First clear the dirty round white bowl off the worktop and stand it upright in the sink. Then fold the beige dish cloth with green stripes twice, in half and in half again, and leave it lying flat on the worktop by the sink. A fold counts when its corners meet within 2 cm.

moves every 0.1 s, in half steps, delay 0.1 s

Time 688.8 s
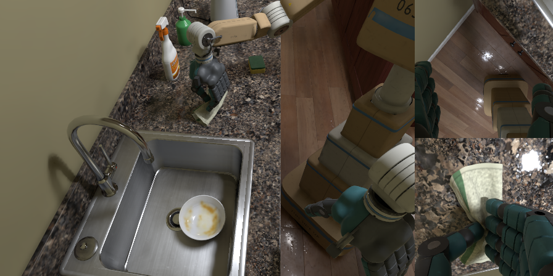C551 R487682451504600498591495459000t500487677i543513683m514513683r486513683l457513683e554630497 L563654299500600500442500581156t500597680i543407683m514407683r486407683l457407683e633614337

hold
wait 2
R506496500
R508496500
R510498498
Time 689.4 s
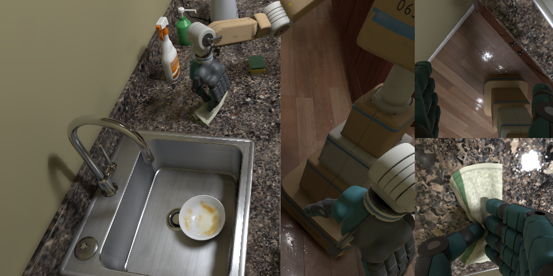C551 R488682450504600498591495459000t500487677i543513683m514513683r486513683l457513683e554630497 L563654299500600500442500581156t500597680i543407683m514407683r486407683l457407683e633614337

R511498497
R511498497
R511498497
R511498497
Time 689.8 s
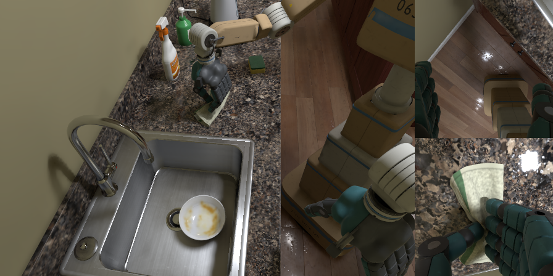C551 R489683450504600498591495459000t500487677i543513683m514513683r486513683l457513683e555631497 L563654299500600500442500581156t500597680i543407683m514407683r486407683l457407683e633614337

R511498497
R510498498
R508496500
hold
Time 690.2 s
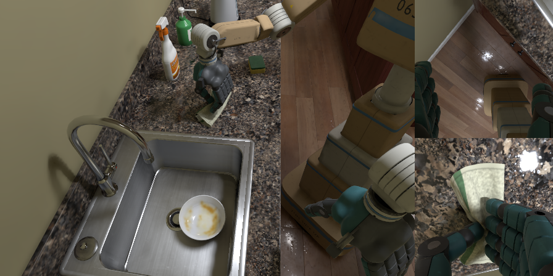C551 R491683449504600498591495459000t500487677i543513683m514513683r486513683l457513683e556632497 L563654299500600500442500581156t500597680i543407683m514407683r486407683l457407683e633614337

R504496498
hold
hold
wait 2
R506500500
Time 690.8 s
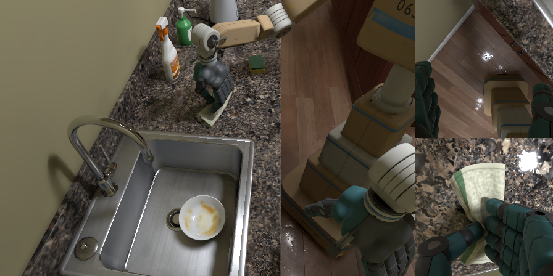C551 R491683449504600498591495459000t500487677i543513683m514513683r486513683l457513683e556632497 L563654299500600500442500581156t500597680i543407683m514407683r486407683l457407683e633614337

R506504500
R506506500
R504506498
R504508498
